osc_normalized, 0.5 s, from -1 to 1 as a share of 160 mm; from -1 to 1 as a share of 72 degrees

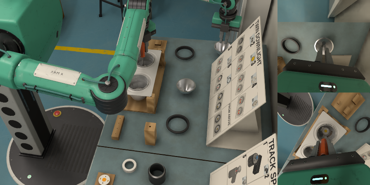R 489 69 945, -1 2 -100, 69 73 1, 25. L 807 252 880, -1 0 -100, 98 -17 0, 9. Base. Camera 738 -957 1868, -18 65 -74, 98 19 -6

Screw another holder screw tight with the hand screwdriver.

[0.004, 0.002, 0.022, -0.001, 0.001, 0.022, 1.00, 0.000, 0.000, 0.000, 0.000, 0.000, 0.000, 0.82, 0.000, 0.000, 0.000]
